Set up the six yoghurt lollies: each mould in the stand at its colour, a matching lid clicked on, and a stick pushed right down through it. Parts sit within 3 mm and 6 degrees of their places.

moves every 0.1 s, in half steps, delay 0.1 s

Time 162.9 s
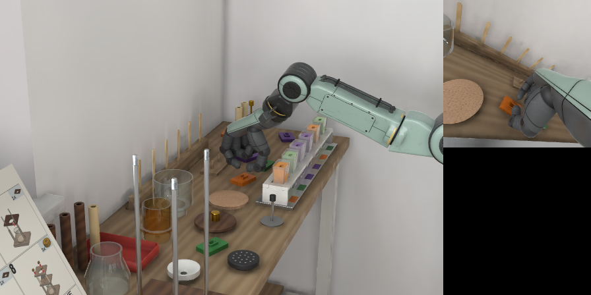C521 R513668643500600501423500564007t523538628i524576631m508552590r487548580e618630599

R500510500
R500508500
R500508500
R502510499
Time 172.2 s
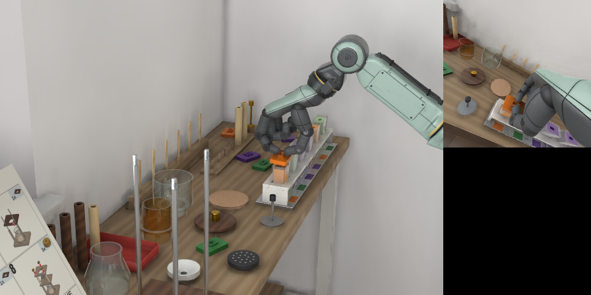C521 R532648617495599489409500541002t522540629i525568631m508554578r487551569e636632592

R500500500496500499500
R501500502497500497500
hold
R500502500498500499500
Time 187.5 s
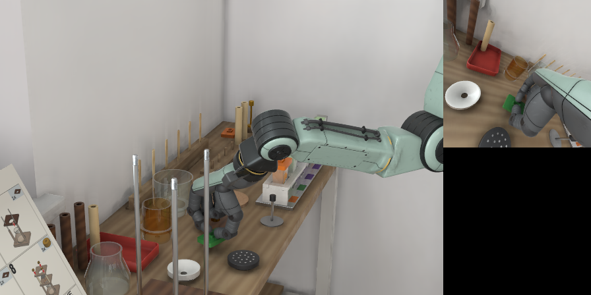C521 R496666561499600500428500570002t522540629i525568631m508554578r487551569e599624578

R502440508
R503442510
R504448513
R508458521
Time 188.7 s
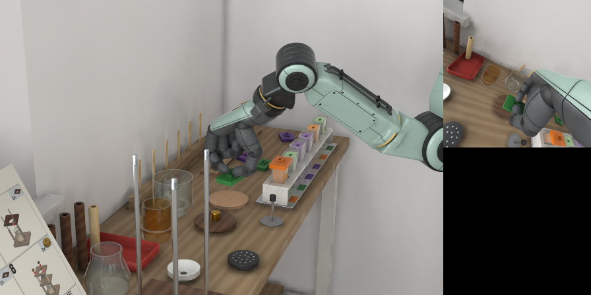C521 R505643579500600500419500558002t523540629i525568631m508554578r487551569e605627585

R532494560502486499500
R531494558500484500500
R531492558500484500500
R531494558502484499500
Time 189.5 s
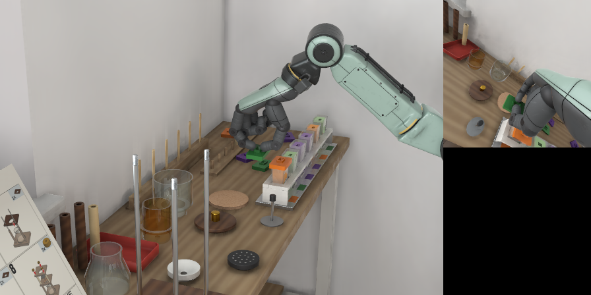C521 R519640606500600500407499537002t523540629i525568631m508554578r487551569e620631594

R537500556
R538498553
R538500553
R536502554
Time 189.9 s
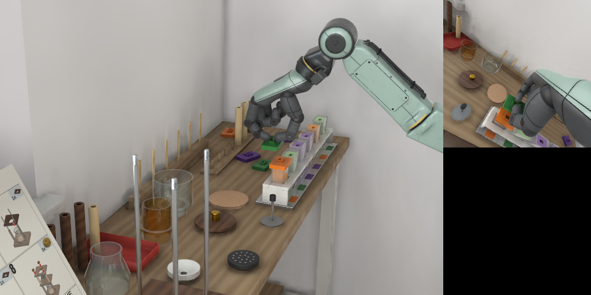C521 R527640618499600500407499536002t523540629i525568631m508554578r487551569e626631595

R535504550
R531508541
R523514531
R517520522
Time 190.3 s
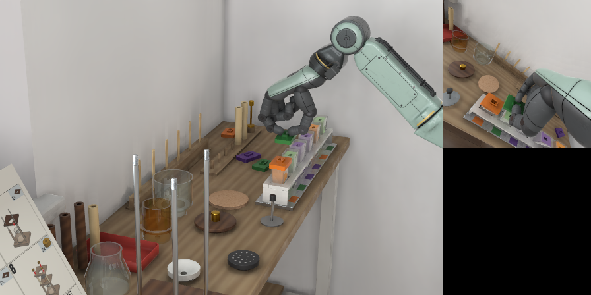C521 R535641629499600500407499536002t523540629i525568631m508554578r487551569e631632594

R510522514
R505522509502500499500
R503520503
R502514499
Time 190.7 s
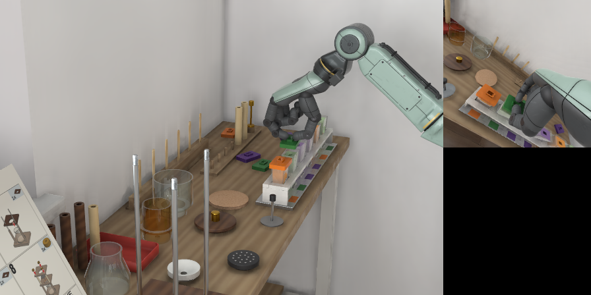C521 R538646633500600501407499536002t523540629i525568631m508554578r487551569e634632593

hold
hold
hold
R498500501498500501500
hold
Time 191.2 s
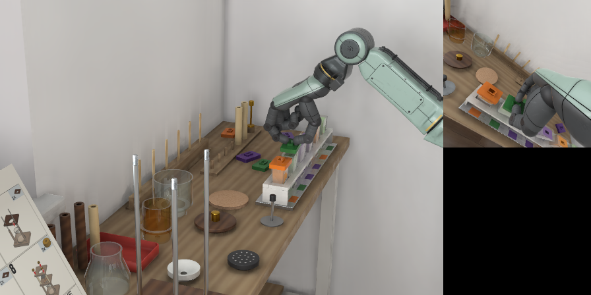C521 R538647633500600501407499536002t523540629i525568631m508554578r487551569e635632592

R501500502497502503500
hold
R502502499499502502500
R500502500497502503500
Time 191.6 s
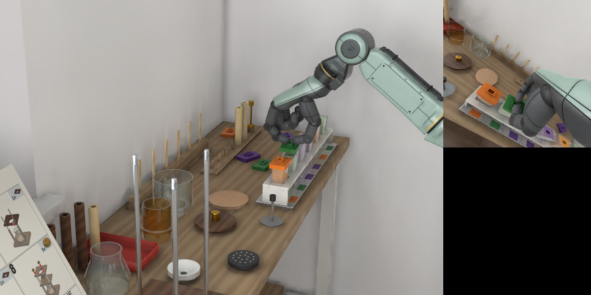C521 R538647633498600499407499537002t523540629i525568631m508554578r487551569e635632592

R500502500
R500502500498502501500
R502502499497502503500
R502502499497502503500
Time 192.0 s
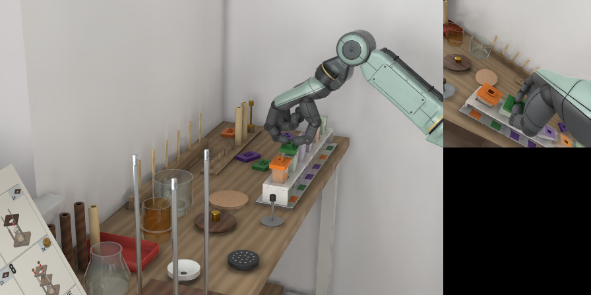C521 R538648633497600497408498538002t523540629i525568631m508554578r487551569e636632592

hold
R500502500499502502500
R500506500
R501508502498500501500
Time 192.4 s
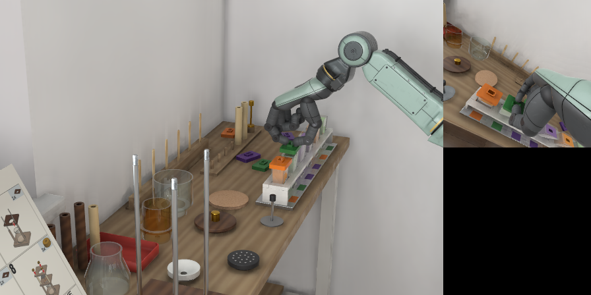C521 R538648633495600495408497540002t523540629i525568631m508554578r487551569e637631591

R501508502
R500508500
R499508498
R500508500
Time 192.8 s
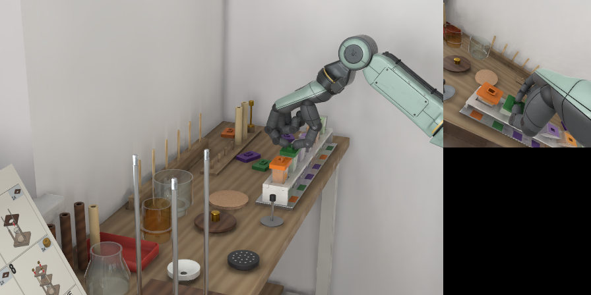C521 R538650633495600494408497539002t523540629i525568631m508554578r487551569e638631591

R500508500
R500508500
R500500500
hold
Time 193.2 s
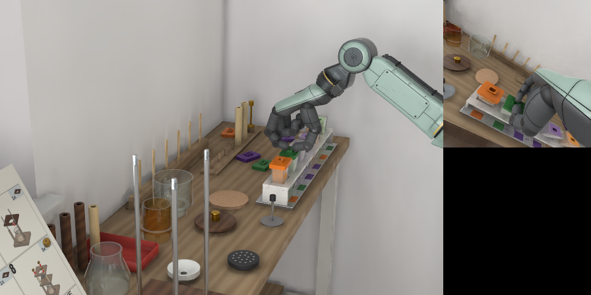C521 R538652633494600494408497539002t523540629i525568631m508554578r487551569e638631590

hold
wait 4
R500502500
R500504500
R500506500
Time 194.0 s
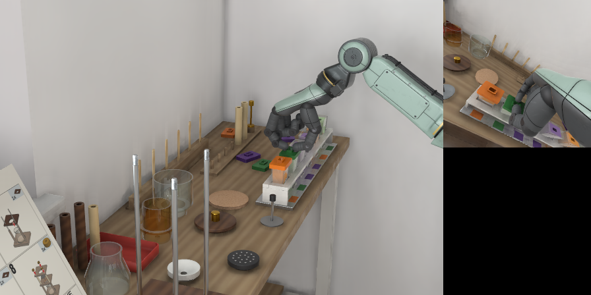C521 R538652633494600495408497539002t523540629i525568631m508554578r487551569e638631590

hold
R502508499
hold
R500506500
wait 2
R500500500
hold
R500498500
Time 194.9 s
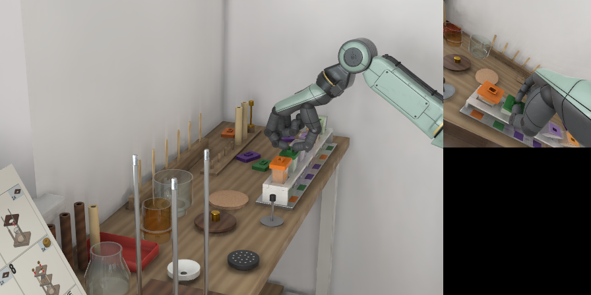C521 R538652633494600494408497539002t523540629i525568631m508554578r487551569e638631590

R502494499
hold
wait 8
R500500500t500501499i500498499
Rt500499500i500499500
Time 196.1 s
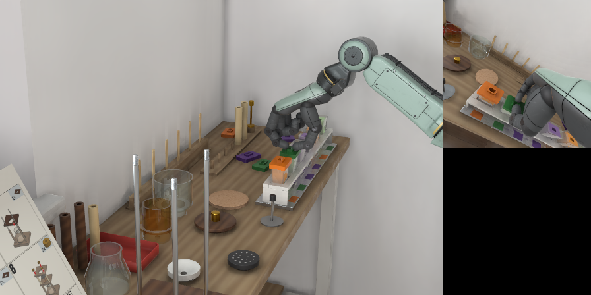C521 R538651633494600494408497539002t523540629i525568631m508554578r487551569e638631591

R500502500i500501500
Rt500499500
R500500500t500499500i500502500
Rt500498500i500502500
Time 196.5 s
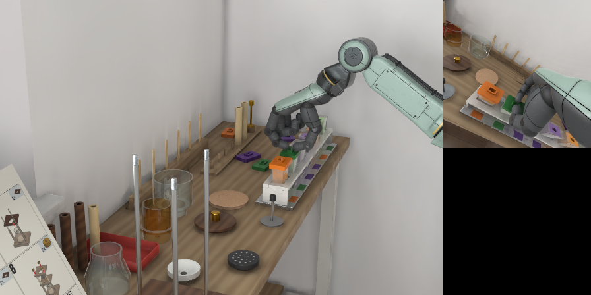C521 R538651633494600494408497539003t523539629i525568631m508554578r487551569e638631590

Rt500496500i499505500
Rt500497500
Rt500499500i499505500m500499503r500499503
R500498500t500501500m500499506r500498506
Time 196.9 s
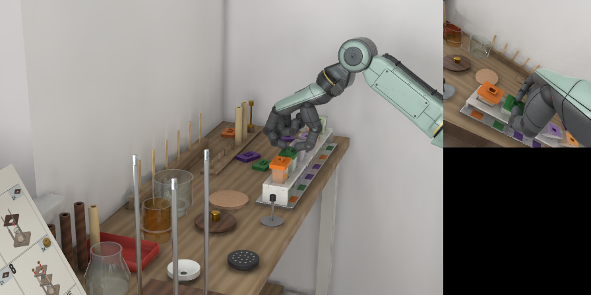C521 R538651633494600494408497539009t522536629i524573631m508554578r487551569e638631591

R500490500m500499508r500499506
R500482500t500501500m500500507r500499506
R497476505m500500505r500499505
R495474512
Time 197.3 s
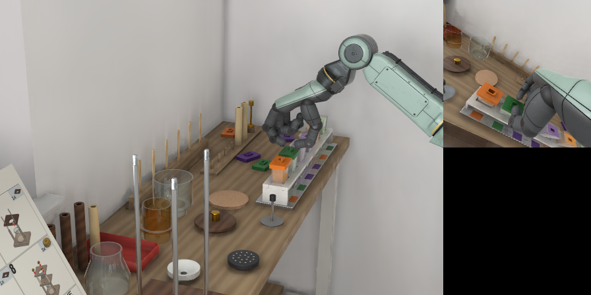C521 R538649633494600495408497539008t522537629i524575631m508552586r487550576e637631591

R494476516m500500502
R492480523500502500500
R489486532501506498500
R484490540503508495500
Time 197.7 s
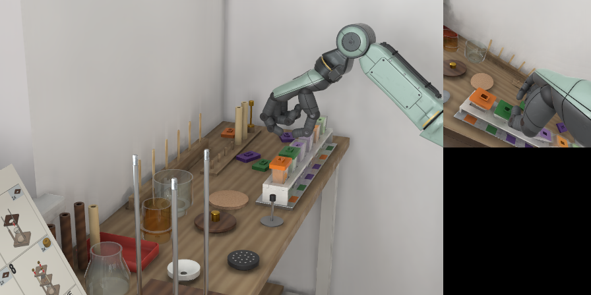C521 R536643637494600495409497541008t522537629i524576631m508552590r487549579e630631595

R480496552503508497500
R478500560503508497500
R477500563505508496500
R477500559505508496500
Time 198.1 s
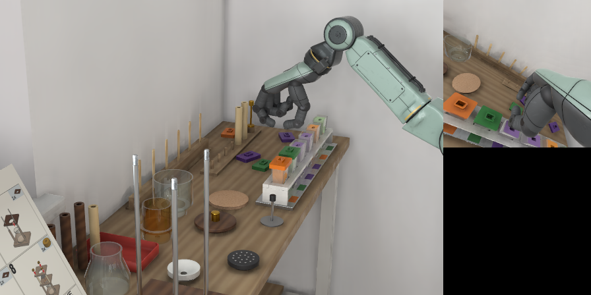C521 R532643648497600497411499545008t522537629i524576631m508552590r487549579e624631600

R479502550503506497500
R483506540503506497500
R489512532504506499500
R491516527
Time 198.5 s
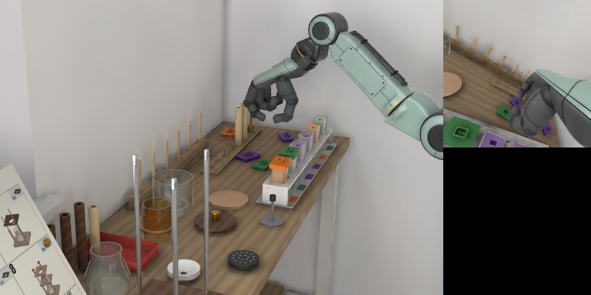C521 R527643659500600499413500550008t522537629i524576631m508552590r487549579e616629606

R493524521502502499500
R494532514
R496540507
R499546504
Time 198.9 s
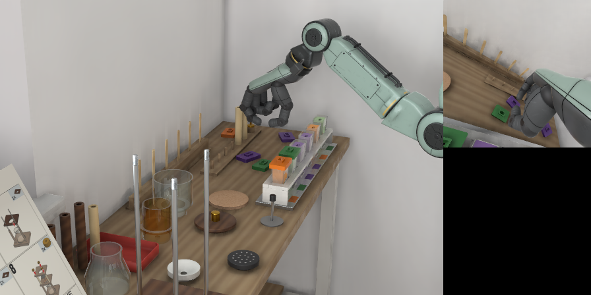C521 R526649664500600500414500552008t522537629i524576631m508552590r487549579e615629607

R501548502
R500544500
R499532498
R499522498
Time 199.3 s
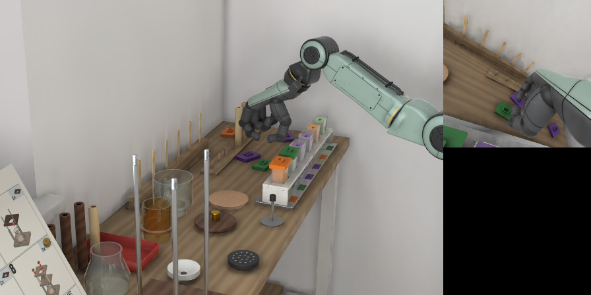C521 R525659665500600500414500552008t522537629i524576631m508552590r487549579e618630605

hold
hold
R500500500
hold
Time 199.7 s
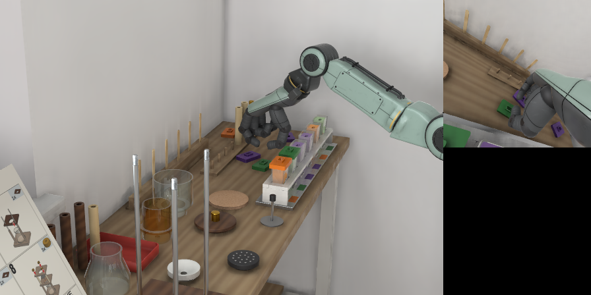C521 R525662665500600500414500552008t522537629i524576631m508552590r487549579e619630604

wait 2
R502502499
R502506501
R501508502
R500508500
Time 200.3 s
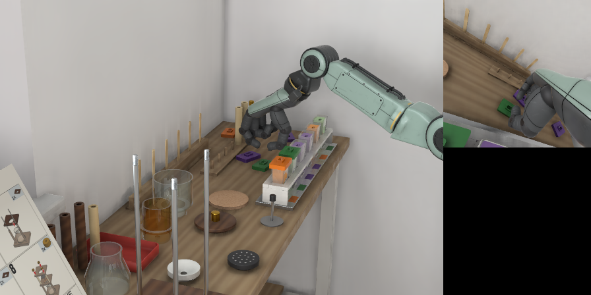C521 R526663665500600500414500552008t522537629i524576631m508552590r487549579e619630604

R500508500
R500508500
R501510502
R501510502
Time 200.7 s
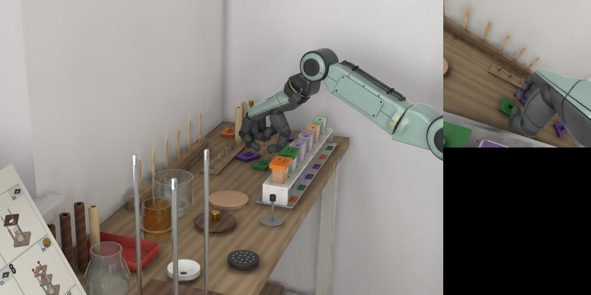C521 R526665665500600500414500552008t522537629i524576631m508552590r487549579e620630604

R500508500
R500508500
R502508499501500502500
R500508500
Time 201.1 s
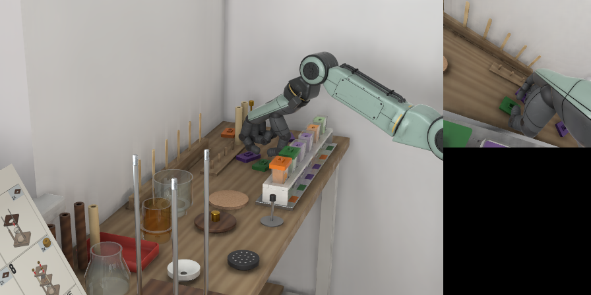C521 R526667665500600500414499551008t522537629i524576631m508552590r487549579e621630603

R500510500
R500510500
R500510500
R500508500
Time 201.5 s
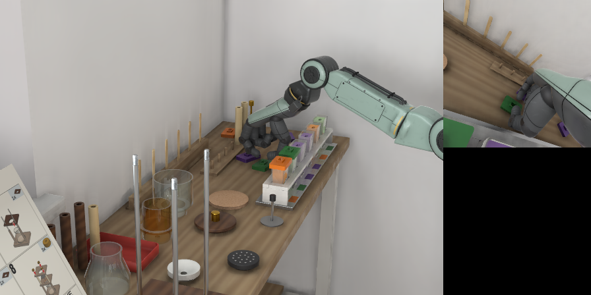C521 R525669665499600500414499552008t522537629i524576631m508552590r487549579e621630603

R500508500
R500510500
R502510499
R502508499
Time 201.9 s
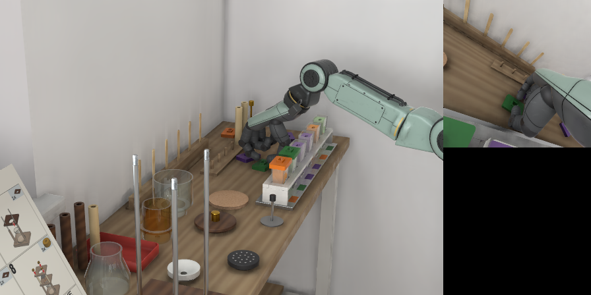C521 R526671665499600500414499551008t522537629i524576631m508552590r487549579e621630602

R500508500
R500510500
R500510500
R500498500
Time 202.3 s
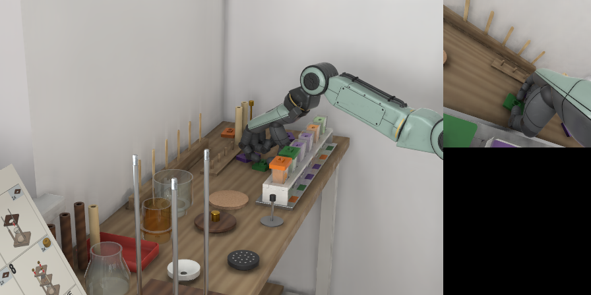C521 R525673665499600501414499552008t522537629i524575630m508552590r487549579e622630602

Ri499500501
R500500500
hold
hold
